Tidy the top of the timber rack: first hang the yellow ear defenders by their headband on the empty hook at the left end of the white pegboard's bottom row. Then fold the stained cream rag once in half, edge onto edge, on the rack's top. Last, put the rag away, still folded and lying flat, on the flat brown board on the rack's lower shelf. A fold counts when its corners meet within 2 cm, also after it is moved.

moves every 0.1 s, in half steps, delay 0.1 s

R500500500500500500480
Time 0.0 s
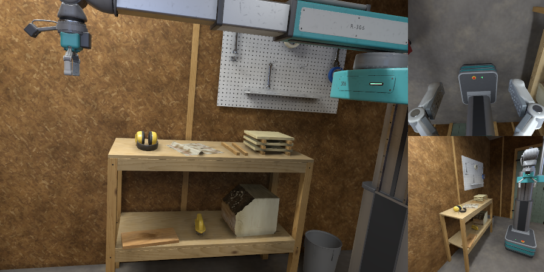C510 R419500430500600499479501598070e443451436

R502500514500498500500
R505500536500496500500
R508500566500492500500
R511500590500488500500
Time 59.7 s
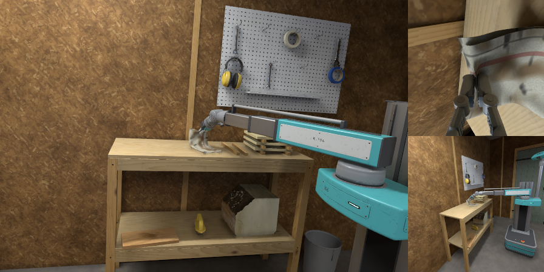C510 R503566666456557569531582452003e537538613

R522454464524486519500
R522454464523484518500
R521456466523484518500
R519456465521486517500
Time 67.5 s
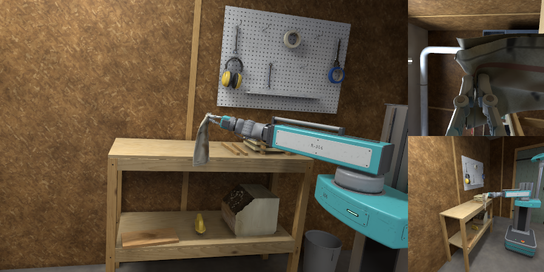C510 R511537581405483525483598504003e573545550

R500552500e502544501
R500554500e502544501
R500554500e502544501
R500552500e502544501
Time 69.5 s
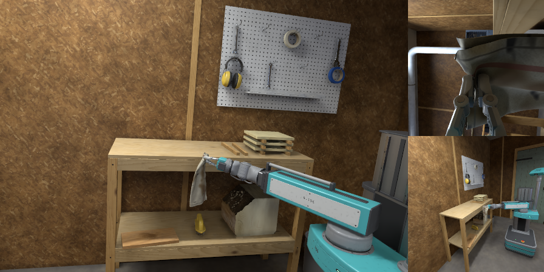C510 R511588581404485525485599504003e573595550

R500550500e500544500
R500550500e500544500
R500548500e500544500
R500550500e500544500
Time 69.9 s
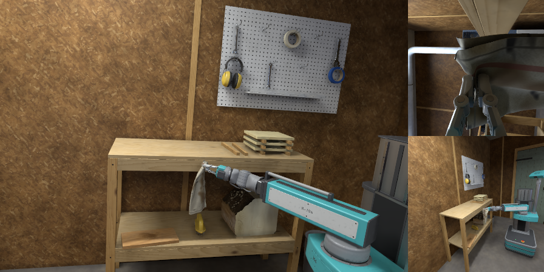C510 R511598581404485525485599504003e573605550

R500548500e500544500
R500548500e500544500
R500548500e500544500
R500550500e500544500
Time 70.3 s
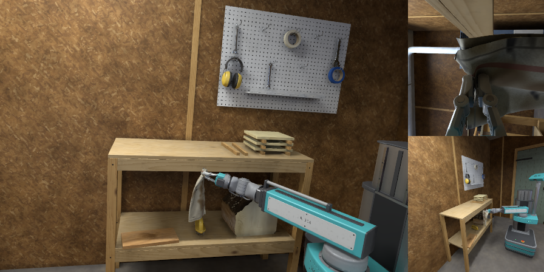C510 R511608581404484525485599504003e573615550

R500548500e500544500
R500548500e500544500
R498550499e500544500
R498548499e500544500
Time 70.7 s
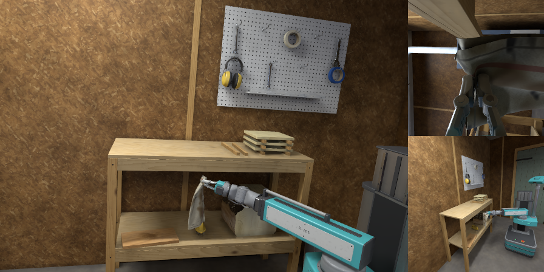C510 R511617581405484525485599504003e573625550

R500542500e500544500
R502536501e500542500
R500528500e500532500
R500520500e500520500
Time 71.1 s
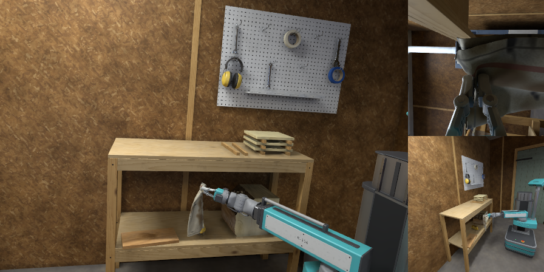C510 R511627581405483525483599504003e573635550

R500512500e500512500
hold
hold
hold
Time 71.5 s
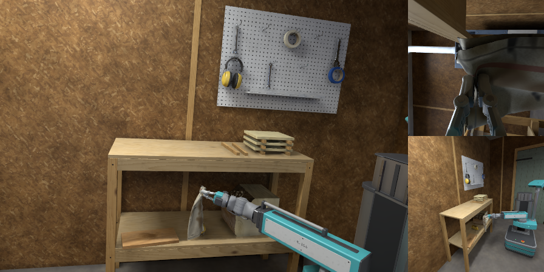C510 R511630581405483525483598504003e573638550

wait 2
R488500512500494500500
R474500525500488500500
R461500543500482500500
R451500554500478500500
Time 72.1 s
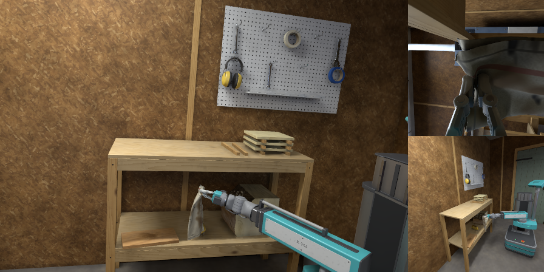C510 R508630584404483521483599504003e571638554

R450500562500474500500
R453500564500474500500
R457500566500474500500
R460500567500474500500
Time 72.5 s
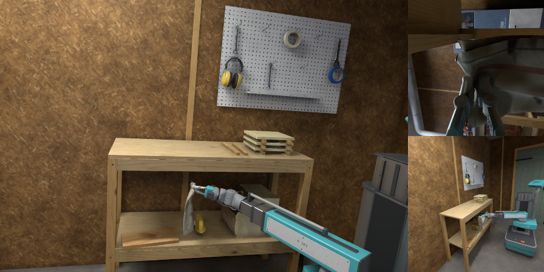C510 R497630597402483503483599501003e560638575

R466500570500474500500
R469500572500472500500
R475500574500472500500
R478500572500474500500
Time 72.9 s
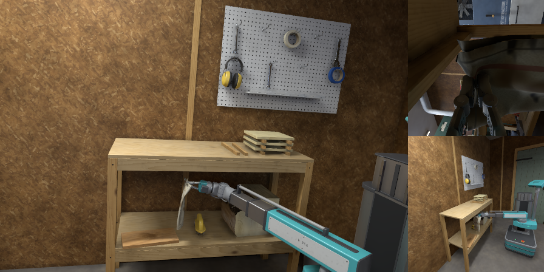C510 R490630612403483483483599497003e551638600

R484498559499480502500
R492498543499486502500
R497500521500492500500
R497500505
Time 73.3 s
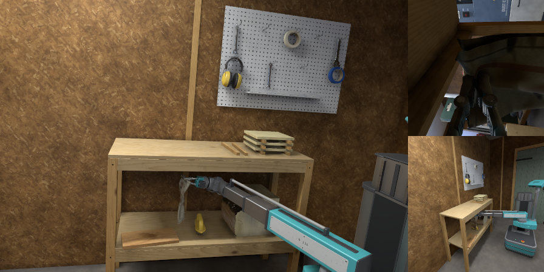C510 R486630625407483468483598495003e545638620

hold
hold
hold
hold
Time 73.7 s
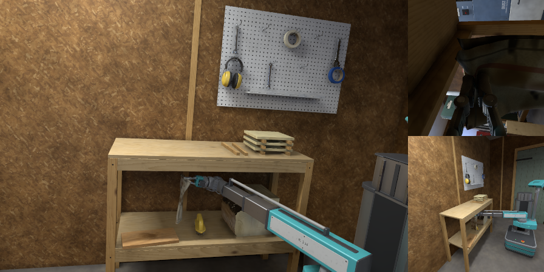C510 R486630626407483466484599494003e544638621

hold
hold
hold
hold
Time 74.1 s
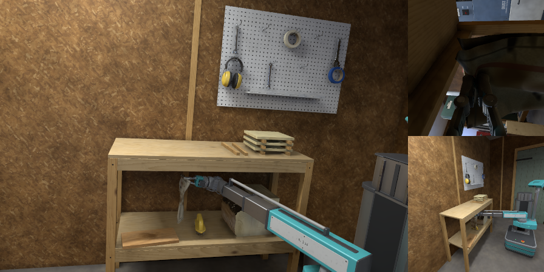C510 R486630626407483467484599495003e544638621

hold
hold
hold
hold
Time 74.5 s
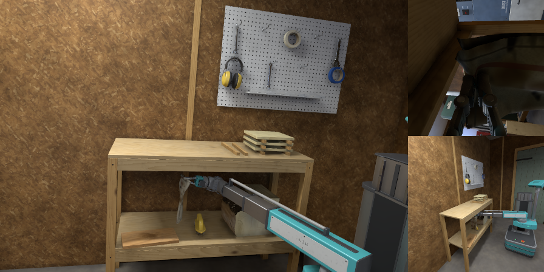C510 R486630626407483467484599495003e544638621

hold
hold
hold
hold
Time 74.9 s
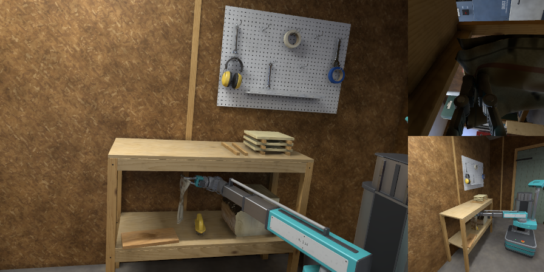C510 R486630626407483467484599495003e544638621

hold
hold
hold
hold
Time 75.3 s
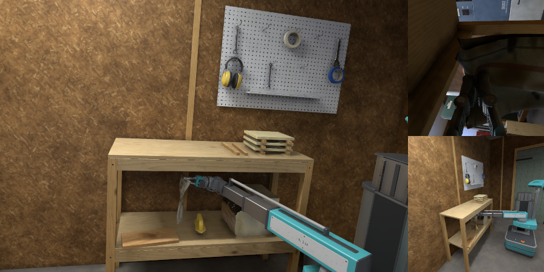C510 R486630626407483467484599495003e544638621

hold
hold
hold
hold
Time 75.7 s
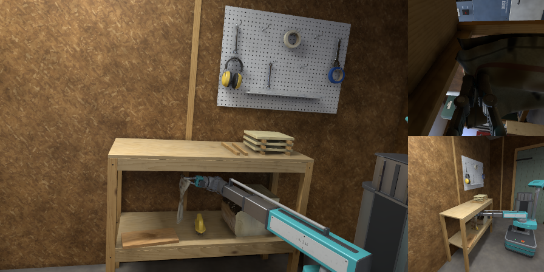C510 R486630626407483467484599495003e544638621

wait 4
R500502500
R500512500e500512500
R500528500e500530500
R500542500e500540500
R500552500e502544501
